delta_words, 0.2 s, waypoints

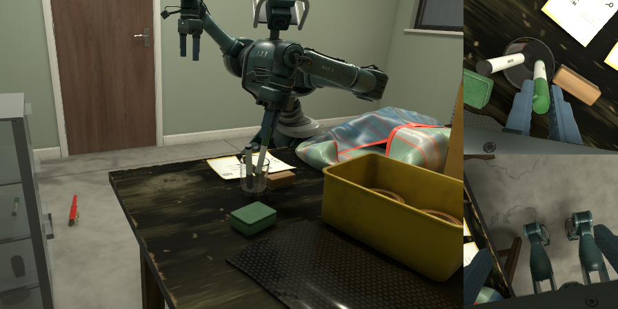R -145 136 1328, 0 100 0, -47 0 89, 110. L 109 287 923, -19 98 -8, 63 18 75, 17. Camera 450, 2 36 93, 100 -5 0

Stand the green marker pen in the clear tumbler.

R right 0 L right 1 down 18 near 11 tipaway 6 close 17
